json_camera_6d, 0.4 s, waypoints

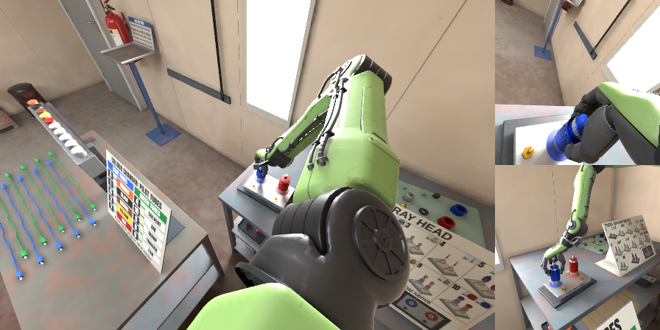R 60 19 830, -2 64 77, -27 -74 61, 37, tips 14 19 124, 24 71 125, 6 71 125, -11 43 55. Base. Head -52 50. Camera 1587, 0 -64 -77
{"arm": {"position": [0.060, 0.019, 0.830], "rotation": [-0.964, 0.189, -0.189, -0.266, -0.744, 0.613], "gripper": 0.037, "thumb": [0.014, 0.019, 0.124], "index": [0.024, 0.071, 0.125], "middle": [0.006, 0.071, 0.125], "ring": [-0.011, 0.043, 0.055]}, "base": [0.000, 0.000, 0.000], "head": [-0.909, 0.873]}

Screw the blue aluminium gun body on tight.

{"arm": {"position": [0.060, 0.019, 0.831], "rotation": [-0.990, -0.003, -0.142, -0.088, -0.774, 0.627], "gripper": 0.022, "thumb": [0.017, 0.034, 0.122], "index": [0.023, 0.065, 0.124], "middle": [0.006, 0.064, 0.123], "ring": [-0.010, 0.043, 0.056]}, "base": [0.000, 0.000, 0.000], "head": [-0.909, 0.873]}
